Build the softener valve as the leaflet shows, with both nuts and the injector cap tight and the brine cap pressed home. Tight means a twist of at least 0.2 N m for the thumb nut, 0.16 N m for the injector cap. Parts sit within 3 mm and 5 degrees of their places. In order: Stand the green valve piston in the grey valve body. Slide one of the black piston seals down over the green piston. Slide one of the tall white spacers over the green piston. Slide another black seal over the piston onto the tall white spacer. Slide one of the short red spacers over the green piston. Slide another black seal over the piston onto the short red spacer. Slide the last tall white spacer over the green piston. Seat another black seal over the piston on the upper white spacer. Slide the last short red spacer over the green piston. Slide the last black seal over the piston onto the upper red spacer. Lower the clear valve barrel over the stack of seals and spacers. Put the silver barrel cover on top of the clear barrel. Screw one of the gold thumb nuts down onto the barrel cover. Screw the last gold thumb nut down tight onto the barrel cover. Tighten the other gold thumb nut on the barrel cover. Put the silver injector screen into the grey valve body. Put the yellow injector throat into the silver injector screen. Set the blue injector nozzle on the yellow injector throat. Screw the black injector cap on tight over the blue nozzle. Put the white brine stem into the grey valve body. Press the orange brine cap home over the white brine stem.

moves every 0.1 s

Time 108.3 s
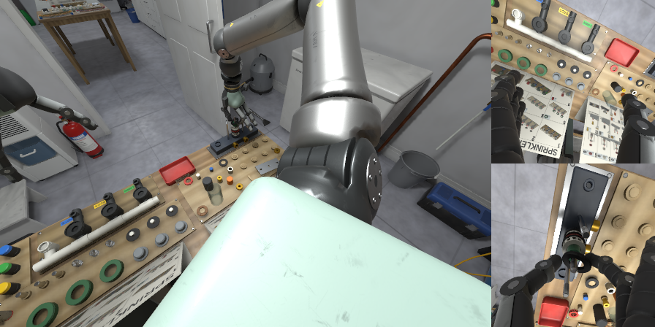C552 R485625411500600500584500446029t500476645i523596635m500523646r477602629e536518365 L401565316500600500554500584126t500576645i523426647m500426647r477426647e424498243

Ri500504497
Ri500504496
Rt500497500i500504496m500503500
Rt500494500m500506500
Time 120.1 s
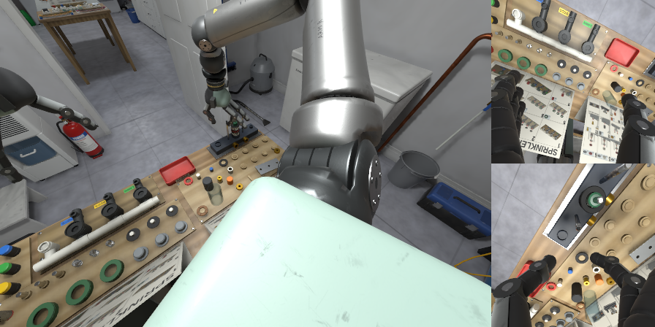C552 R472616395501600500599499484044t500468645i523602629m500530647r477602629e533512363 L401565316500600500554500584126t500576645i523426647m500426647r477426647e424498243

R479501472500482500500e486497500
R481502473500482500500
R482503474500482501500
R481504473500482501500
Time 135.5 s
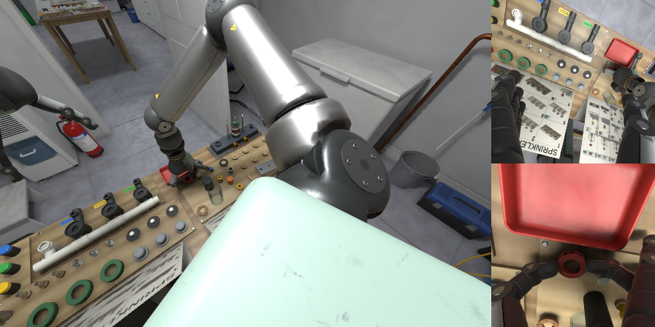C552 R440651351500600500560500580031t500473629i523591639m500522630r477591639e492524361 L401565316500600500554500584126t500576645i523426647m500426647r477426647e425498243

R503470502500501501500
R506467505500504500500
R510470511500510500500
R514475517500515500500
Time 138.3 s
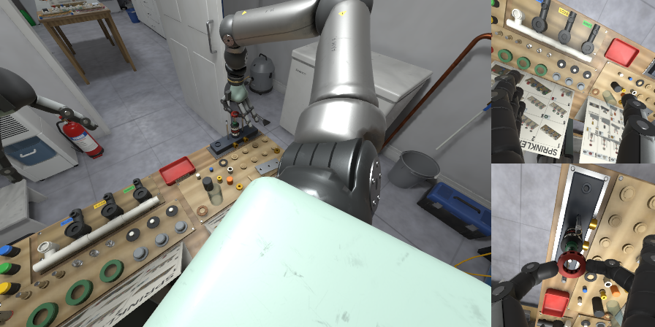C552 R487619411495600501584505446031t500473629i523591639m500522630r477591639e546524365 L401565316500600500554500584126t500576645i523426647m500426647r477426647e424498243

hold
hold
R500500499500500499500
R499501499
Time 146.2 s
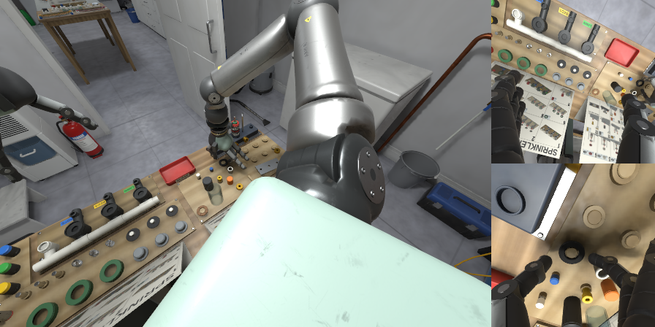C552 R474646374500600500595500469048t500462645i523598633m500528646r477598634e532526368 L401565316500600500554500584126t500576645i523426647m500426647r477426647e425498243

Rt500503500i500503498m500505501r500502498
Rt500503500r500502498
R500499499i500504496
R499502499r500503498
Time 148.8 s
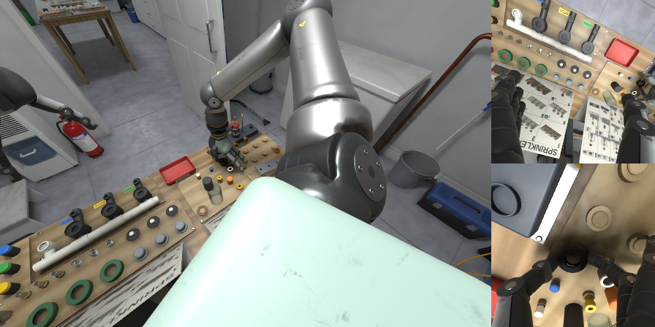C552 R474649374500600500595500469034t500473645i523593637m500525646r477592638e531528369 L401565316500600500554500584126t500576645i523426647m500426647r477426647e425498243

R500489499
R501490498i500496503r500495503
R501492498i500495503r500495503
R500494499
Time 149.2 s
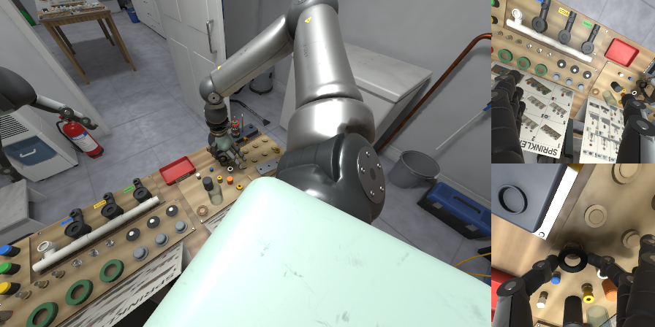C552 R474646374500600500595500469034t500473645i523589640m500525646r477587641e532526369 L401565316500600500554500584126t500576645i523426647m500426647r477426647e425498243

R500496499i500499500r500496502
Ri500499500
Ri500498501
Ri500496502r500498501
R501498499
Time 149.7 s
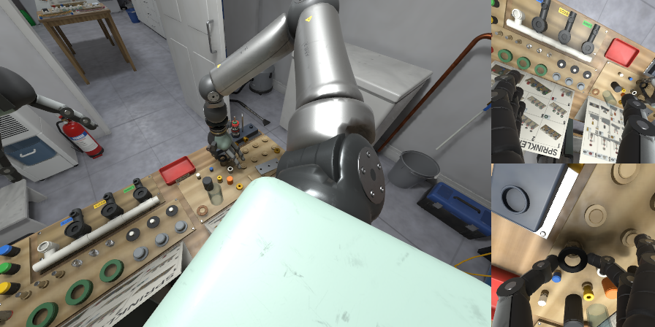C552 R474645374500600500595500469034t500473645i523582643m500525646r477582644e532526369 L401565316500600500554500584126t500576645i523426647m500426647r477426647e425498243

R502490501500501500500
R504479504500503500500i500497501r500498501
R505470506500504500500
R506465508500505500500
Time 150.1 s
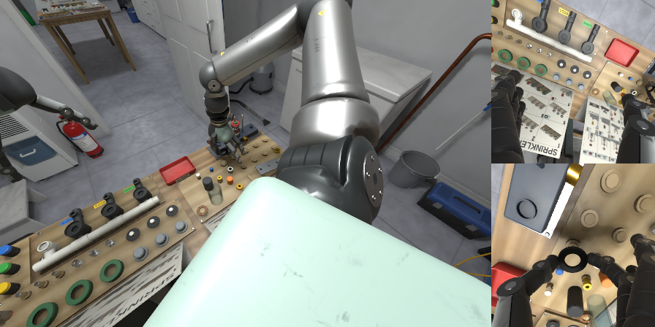C552 R475637376500600500594500466034t500473645i523579644m500525646r477580644e537523367 L401565316500600500554500584126t500576645i523426647m500426647r477426647e425498243

R505462509500505500500i500498501
R505462511500505499500e511491495
R507467518500506499500
R508475525500506499500
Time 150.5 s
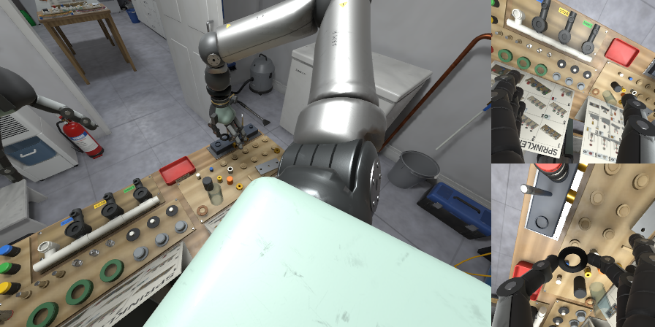C552 R478621384500600500590500457034t500473645i523578645m500525646r477580645e544520365 L401565316500600500554500584126t500576645i523426647m500426647r477426647e424498243

R510482530500506500500
R512487534500506500500
R512491535500506500500
R511494535501505499500
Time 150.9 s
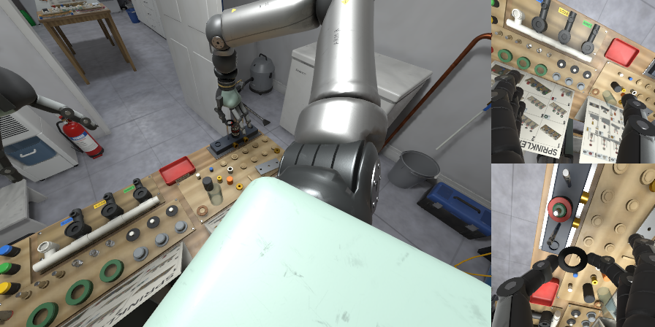C552 R482616399499600499586500449034t500473645i523578645m500525646r477580645e544518364 L401565316500600500554500584126t500576645i523426647m500426647r477426647e424498243

R511498536501504499500
R511501534501503500500
R508506523
R504508510
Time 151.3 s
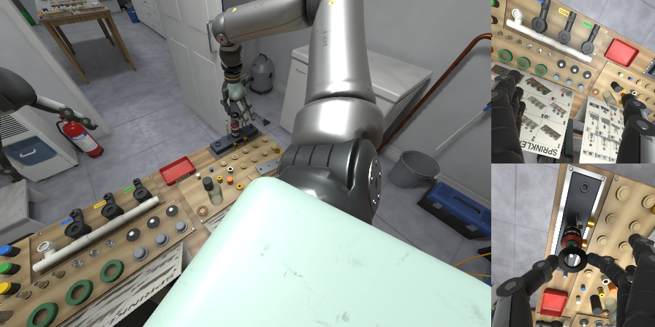C552 R486618412500600499584500446034t500473645i523578645m500525646r477580645e540519365 L401565316500600500554500584126t500576645i523426647m500426647r477426647e424498243

R502505502
hold
hold
R500498498
hold
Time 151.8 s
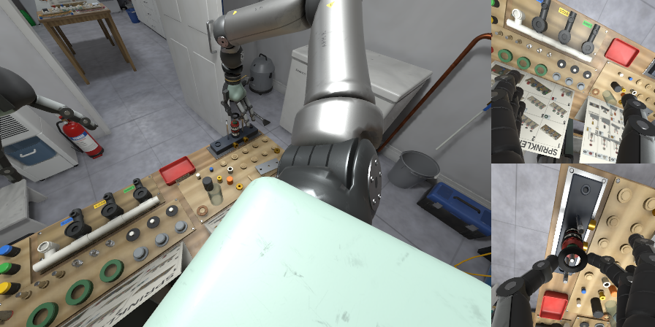C552 R486619412500600500584500446034t500473645i523578645m500525646r477580645e540519365 L401565316500600500554500584126t500576645i523426647m500426647r477426647e424498243

R499500498
R498503497
R499505496
R500507497
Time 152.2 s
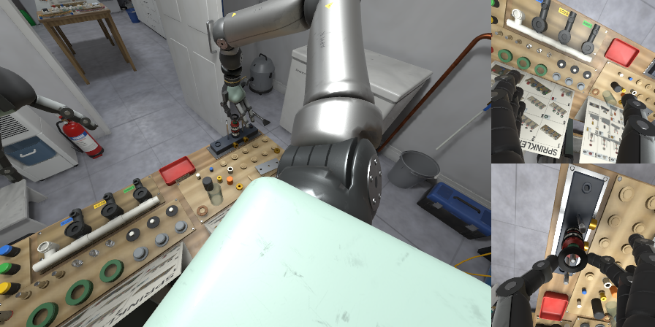C552 R486620412500600500584500446034t500473645i523578645m500525646r477580645e539520366 L401565316500600500554500584126t500576645i523426647m500426647r477426647e424498243

R500509498
R500509499
R500506499
R500503499
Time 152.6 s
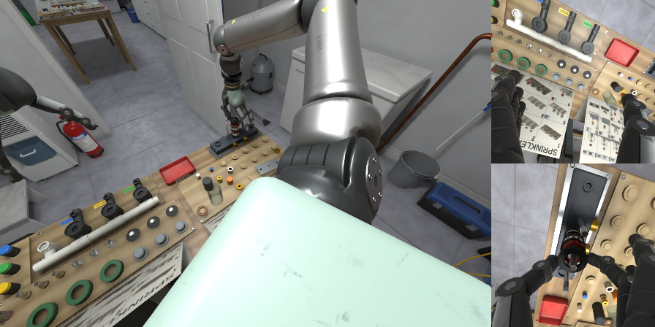C552 R485624412500600500584500446034t500473645i523578645m500525646r477580645e538521366 L401565316500600500554500584126t500576645i523426647m500426647r477426647e424498243

R501501499
hold
hold
hold
R501500498
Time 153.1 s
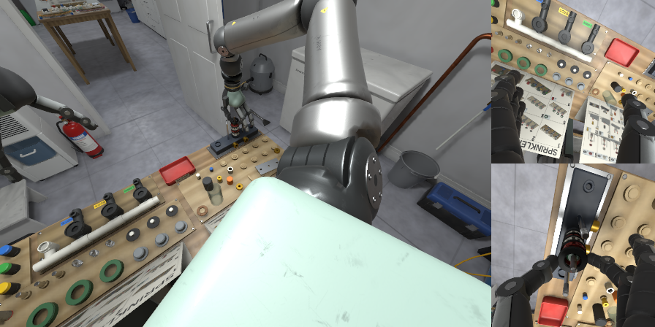C552 R486625412500600500584500446034t500473645i523578645m500525646r477580645e538522366 L401565316500600500554500584126t500576645i523426647m500426647r477426647e424498243

R502501498
R502502498
R501502498
R500502498
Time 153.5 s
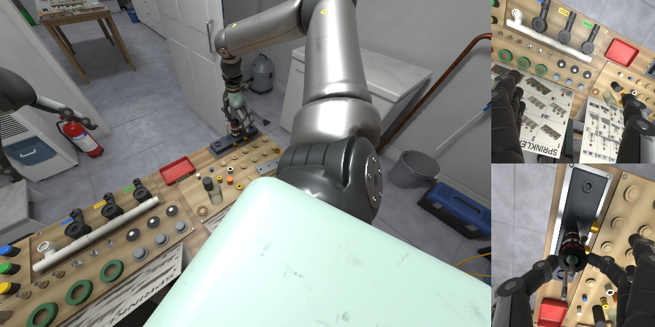C552 R486626412500600500584500446034t500473645i523578645m500525646r477580645e539522367 L401565316500600500554500584126t500576645i523426647m500426647r477426647e424498243

R500502499
hold
R501499498
hold
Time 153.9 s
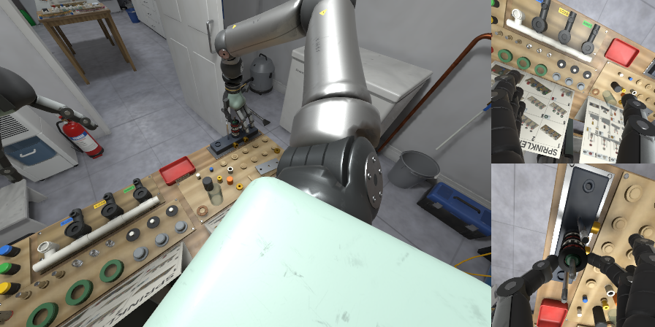C552 R486627412500600500584500446034t500473645i523578645m500525646r477580645e538523367 L401565316500600500554500584126t500576645i523426647m500426647r477426647e424498243

hold
Rt500506499m500492498
Rt500502500m500497500
Rt500499500m500501500
hold
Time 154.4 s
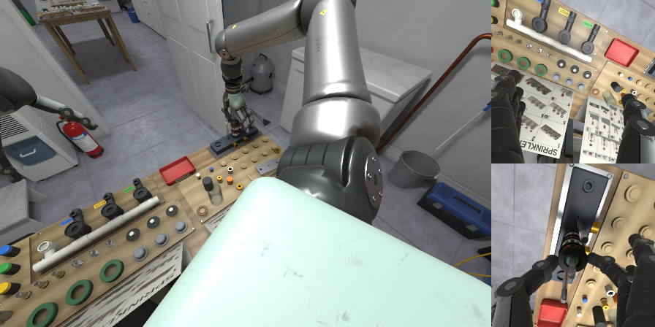C552 R486627412500600500584500446037t500472645i523578645m500526647r477580645e539523367 L401565316500600500554500584126t500576645i523426647m500426647r477426647e424498243

Rt500499500
Rt500499500m500501500
Rt500497500m500503500
Rt500494500i500508496m500507500r500507496
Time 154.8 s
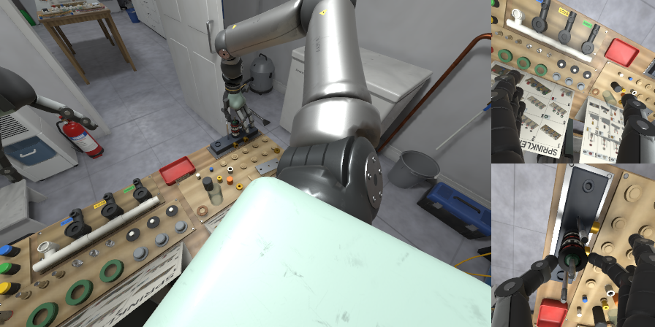C552 R486627412500600500584500446040t500470645i523578645m500528647r477580645e539523367 L401565316500600500554500584126t500576645i523426647m500426647r477426647e424498243

Ri500514492m500505500r500513492
Rt500497500i500516491r500514492
Ri500515490r500513491
Ri500512491r500511491
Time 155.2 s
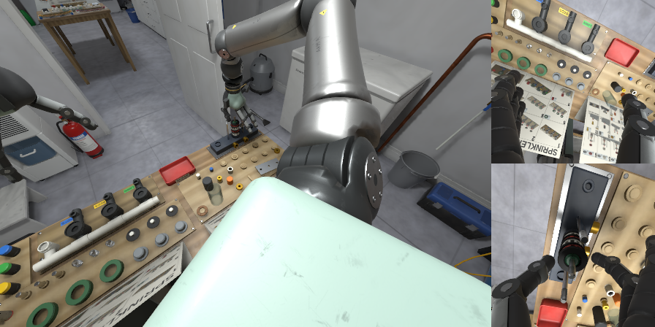C552 R486627412500600500584500446048t500466645i523595636m500532647r477596635e539523367 L401565316500600500554500584126t500576645i523426647m500426647r477426647e424498243

R501497499500501500500i500509493r500505495
R501491498500503500500i500506495r500504497
R500483498500506500500
R500474498500509500500e502495498
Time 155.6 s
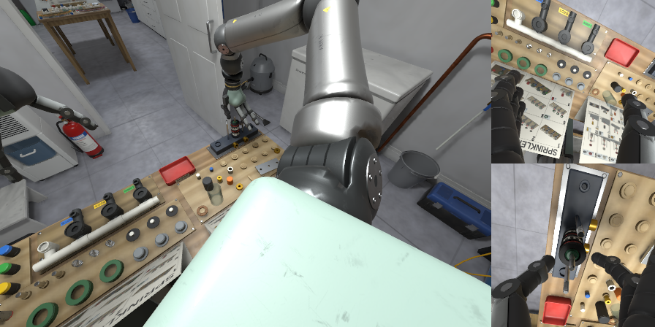C552 R486624411500600500582500442048t500466645i523601630m500532647r477597634e539521366 L401565316500600500554500584126t500576645i523426647m500426647r477426647e424498243

R500470498500510500500i500502498r500504496
R501475498500508500500r500504496
R500483499500505500500
R500491499500503500500
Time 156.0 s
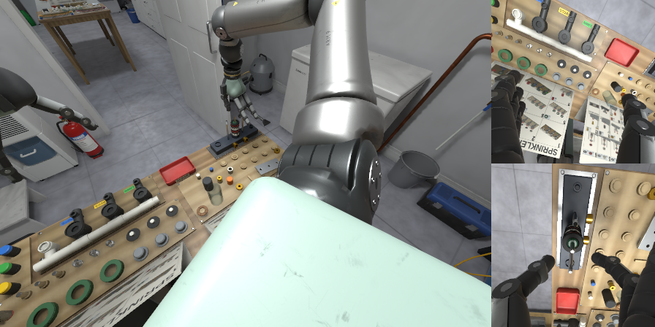C552 R486613412499600500574500432048t500466645i523601631m500532647r477598633e541519365 L401565316500600500554500584126t500576645i523426647m500426647r477426647e424498243

hold
hold
hold
Rt500497501i500501499m500503501r500503498
Rt500487503i500495504m500512503r500496503
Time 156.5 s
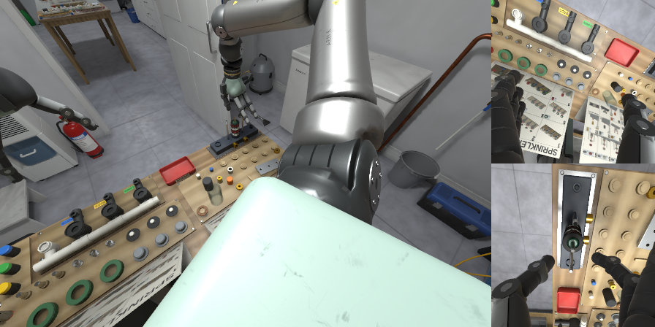C552 R486613412499600500573500432050t500465645i523600631m500533647r477599632e541519365 L401565316500600500554500584126t500576645i523426647m500426647r477426647e424498243

Rt500476504i500486510m500527503r500486509
Rt500467501i500479513m500532500r500478513
Rt500470498i500483509m500530497r500479511
Rt500479497i500491504m500520497
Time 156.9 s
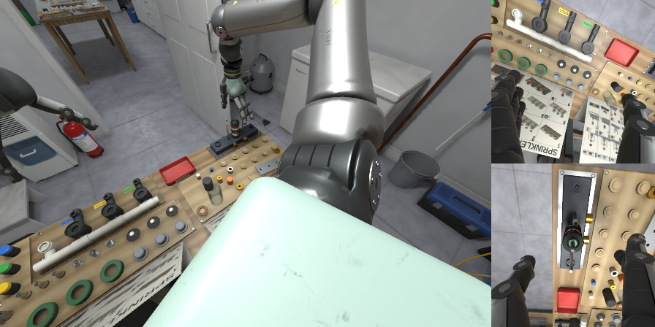C552 R486613412499600500573500432115t500434648i523576647m500567648r477578645e541519365 L401565316500600500554500584126t500576645i523426647m500426647r477426647e424498243

Rt500487497i500499500m500511498
Rt500491497i500503497m500504499
Rt500495498
R499498492t500501499i500498498m500496500r500496500
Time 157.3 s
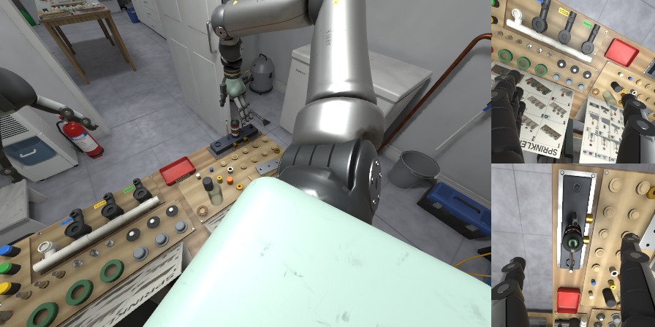C552 R486613411499600500573500432126t500425645i523573649m500574647r477574646e541519365 L401565316500600500554500584126t500576645i523426647m500426647r477426647e424498243

R497498482500501500500t500506500i500494498m500493500r500493501
R494498470500503500500t500510500i500491498m500490500r500490500e505496497
R491498460500503500500t500511500i500493498m500490500r500489500
R490498453500503500500t500510499i500493498m500490499r500490499
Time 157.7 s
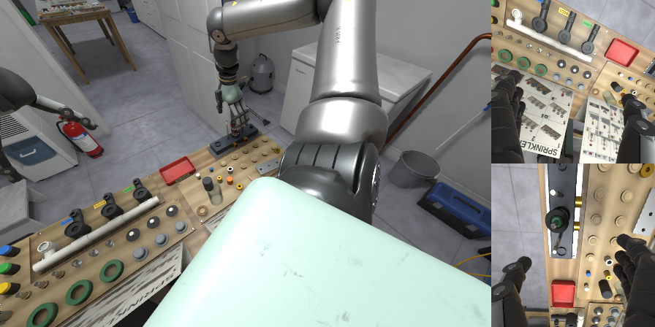C552 R483613398499600500571500430109t500435645i523563647m500562647r477562647e545517363 L401565316500600500554500584126t500576645i523426647m500426647r477426647e424498243

R491499452500504500500t500508499i500492499m500490499r500490499
R491500453t500506500i500490500m500490500r500490500
R492501453499502500500t500506500i500490500m500490500r500489500
R492502452499503500500t500507500i500489500m500489500r500488500
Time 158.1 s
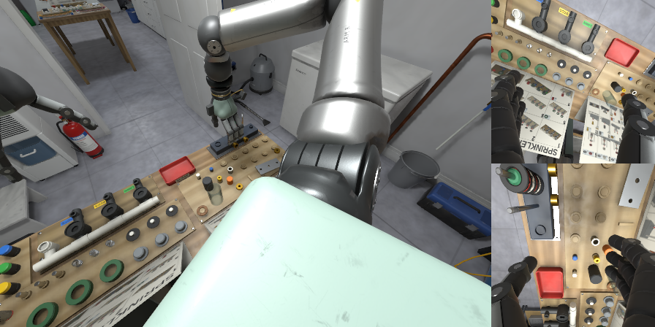C552 R479613380499600500568501427092t500442645i523553647m500552647r477552647e548517363 L401565316500600500554500584126t500576645i523426647m500426647r477426647e424498243

R492503453499503500500t500508500i500489500m500490500r500495500
R492503453500502500500t500508500i500495500m500495500r500495500
R492503454500502500500t500509500i500495500m500497500r500496500
R491502454499502500500t500509500m500498500
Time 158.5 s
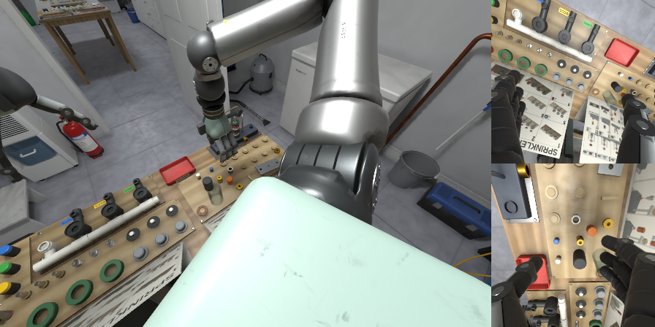C552 R475615357500600501565501424075t500451645i523544647m500543647r477543646e544515363 L401565316500600500554500584126t500576645i523426647m500426647r477426647e424498243

R491502453499502500500t500501500i500497500m500497500r500498500
R492502453499502500500i500499500m500499500e476493501
R492502454499502500500t500500499
R493510460499502500500t500500499
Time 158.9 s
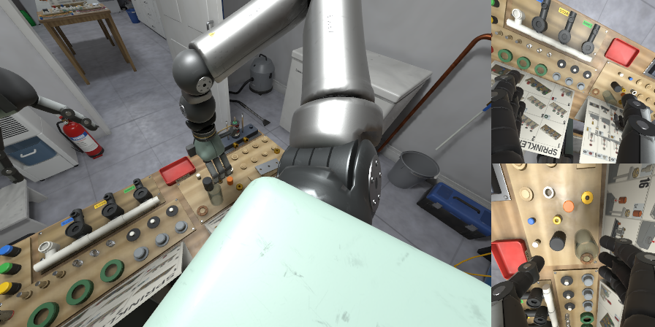C552 R471617338500600500562500422072t500452645i523542647m500542647r477542646e533511362 L401566316500600500554500584126t500576645i523426647m500426647r477426647e424498243

R495523469500502500500t500504500i500498500m500498500r500498500
R497528482t500501500i500499500m500501500r500499500e474512506
R500524493t500501500m500500499
R501514498t500502500m500501500r500501500
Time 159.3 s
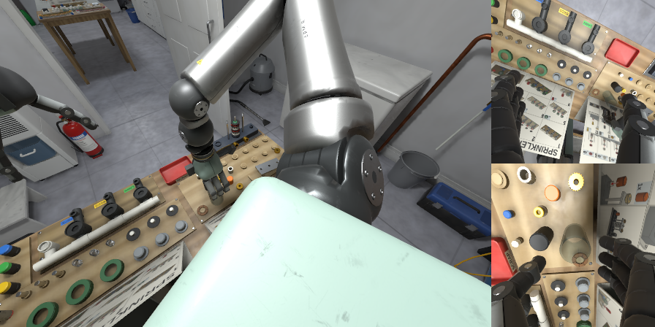C552 R470627331501600500561500421070t500454645i523542647m500542647r477541646e522513364 L401565316500600500554500584126t500576645i523426647m500426647r477426647e425498244

R501505499
Rt500502500
hold
hold
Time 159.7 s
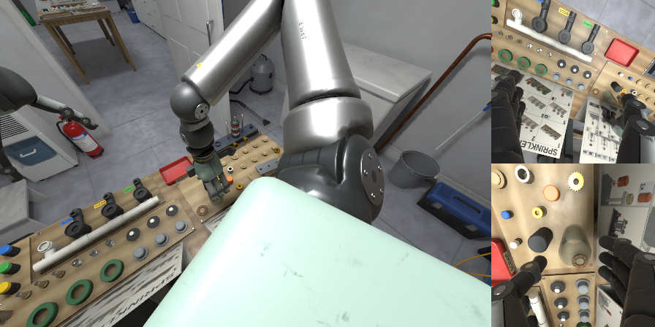C552 R470628331500600500561500421069t500456645i523542647m500542647r477542646e521514364 L401565316500600500554500584126t500576645i523426647m500426647r477426647e425498244

hold
hold
hold
R500499499
hold
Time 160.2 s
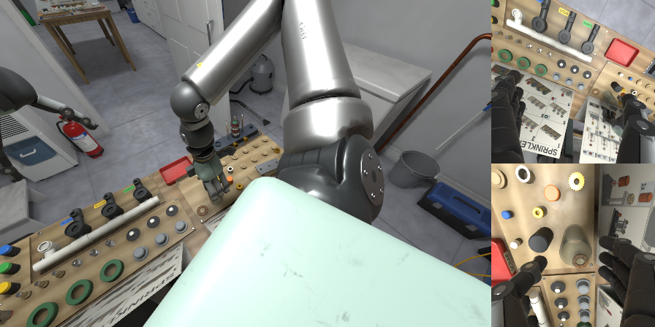C552 R470628331500600500561500421069t500456645i523542647m500542647r477542646e521514364 L401565316500600500554500584126t500576645i523426647m500426647r477426647e425498244

hold
hold
R502502498
R503506497
R502508497
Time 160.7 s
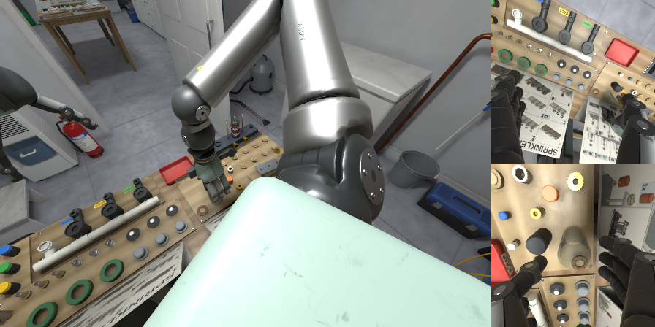C552 R471630331500600500561500421069t500456645i523542647m500542647r477542646e520514364 L401565316500600500554500584126t500576645i523426647m500426647r477426647e425498244

R502509497
R501510498
R501511498
R501508498
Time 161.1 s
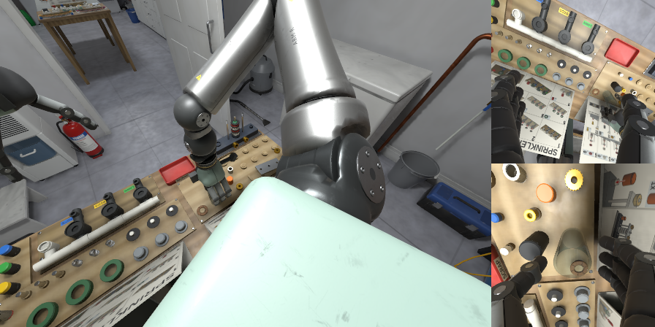C552 R471635331500600500561500421069t500456645i523542647m500542647r477542646e518517365 L401565316500600500554500584126t500576645i523426647m500426647r477426647e425498244

R501505498
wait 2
R500499499
hold
Rt500502500i500498500m500498500r500498500
R500499499t500505500i500495500m500495500r500495500
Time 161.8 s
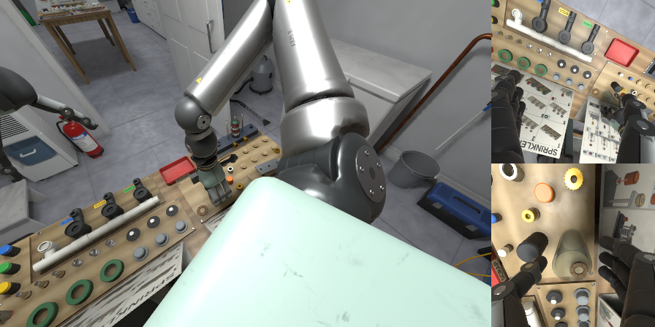C552 R471636330500600500561500421068t500456645i523541647m500542647r477542646e517518365 L401565316500600500554500584126t500576645i523426647m500426647r477426647e425498244

Rt500509500i500491500m500491500r500491500
Rt500511500i500489500m500489500r500489500
Rt500512500i500488500m500488500r500488500
Rt500512500i500488500m500488500r500488500
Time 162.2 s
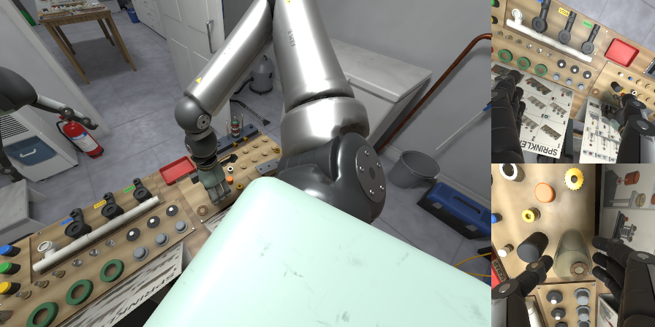C552 R471636331500600500561500421052t500464645i523533647m500533647r477533647e517518365 L401565316500600500554500584126t500576645i523426647m500426647r477426647e425498244

Rt500512500i500488500m500488500r500488500
Rt500502500i500500499m500498500r500501500
Rt500506498i500500499m500496498r500501499
Rt500510497i500500499m500492498r500500499
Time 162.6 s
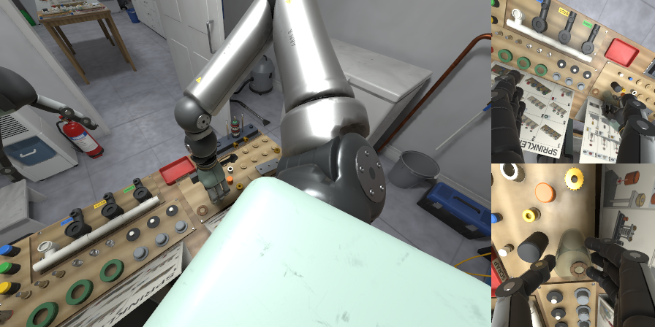C552 R471636331500600500561500421044t500469646i523523646m500530648r477524647e517517365 L401565316500600500554500584126t500576645i523426647m500426647r477426647e425498244

Rt500513496i500497499m500491497r500497499
Rt500513497i500495499m500488498r500495499
Ri500495499m500487497
Rm500485497r500496499
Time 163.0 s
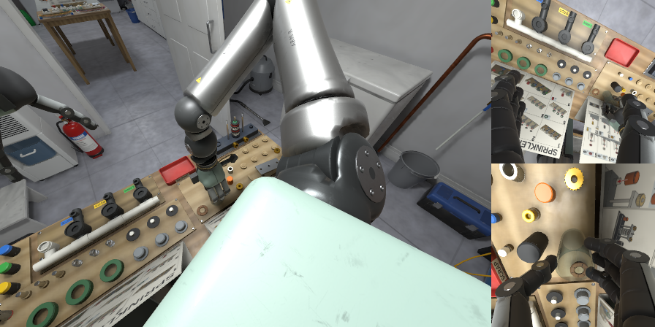C552 R471636331500600500561500421042t500471645i523523646m500531647r477524646e517518365 L401565316500600500554500584126t500576645i523426647m500426647r477426647e425498244

hold
hold
hold
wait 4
R500495499
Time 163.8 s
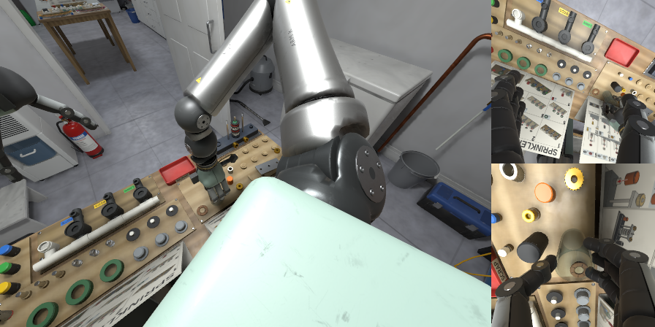C552 R471636331500600500561500421042t500471645i523522646m500531647r477523646e517518365 L401565316500600500554500584126t500576645i523426647m500426647r477426647e425498244

R501491498
R501487498
R500484499
R500484499
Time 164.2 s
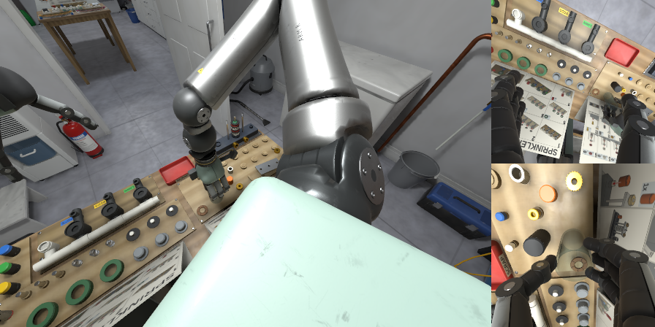C552 R471631331500600500561500421042t500471645i523522646m500531647r477523646e520515364 L401565316500600500554500584126t500576645i523426647m500426647r477426647e425498243

R501485499
R500488499
R500492498
R500496498
